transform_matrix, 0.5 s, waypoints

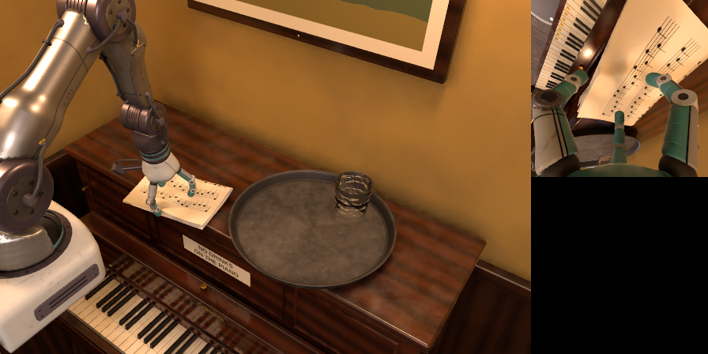R 405 57 1157, 19 3 -98, 97 17 19, 77, tips 0 -50 123, 37 22 123, -37 22 123. Camera -166 -610 1892, 63 46 -63, 59 -81 1
matrix: -0.176 0.966 0.188 0.405 0.984 0.173 0.029 0.057 -0.005 0.190 -0.982 1.157; gripper: 0.077; thumb: 0.000 -0.050 0.123; index: 0.037 0.022 0.123; middle: -0.037 0.022 0.123

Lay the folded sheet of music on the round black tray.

matrix: -0.173 0.832 0.527 0.380 0.985 0.152 0.084 0.053 -0.010 0.533 -0.846 1.137; gripper: 0.051; thumb: 0.000 -0.036 0.123; index: 0.026 0.015 0.123; middle: -0.026 0.015 0.123
